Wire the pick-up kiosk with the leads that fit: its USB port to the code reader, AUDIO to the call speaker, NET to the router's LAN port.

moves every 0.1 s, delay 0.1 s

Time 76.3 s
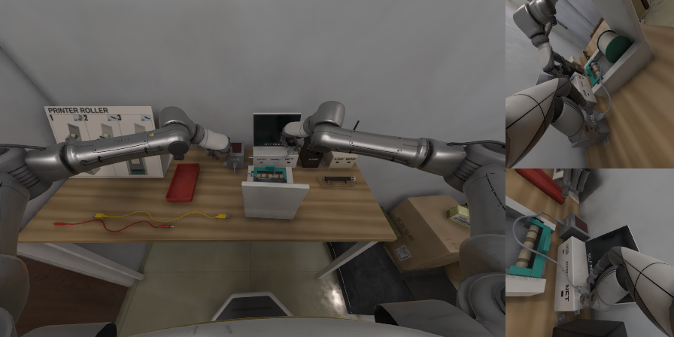C547 R537617391515596525417499555013t515530634i517571636m506547580r489544571e619565310 L466617373498594534400500496012t515470634i516430635m507453580r489457572e371564308 E497548

R502505506502493502500
R501506503501495502500
R501508501
R501510500
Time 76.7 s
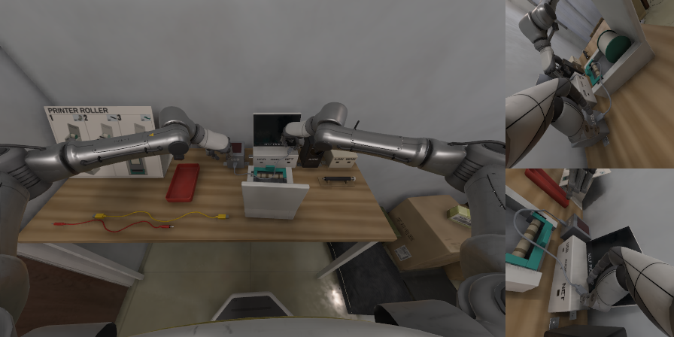C547 R538620394510595528412495547013t515530634i517571636m506547580r489544571e620566310 L466617373498594534400500496012t515470634i516430635m507453580r489457572e371564308 E497548

R500509500
R500507500
hold
hold
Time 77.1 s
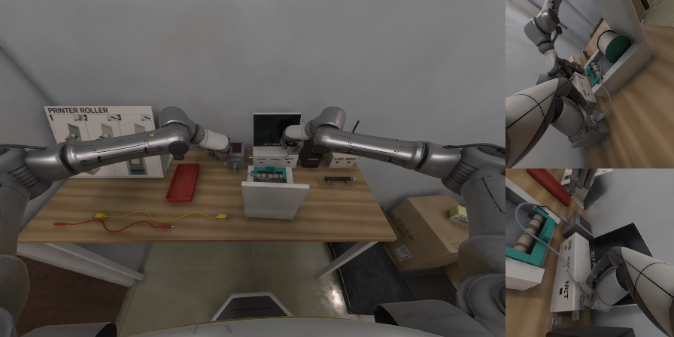C547 R538624394510595528412495547013t515530634i517571636m506547580r489544571e619567310 L466617373498594534400500496012t515470634i516430635m507453580r489457572e371564308 E497548

hold
R500502499t500499500
R500503499
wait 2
R499502499499500498500
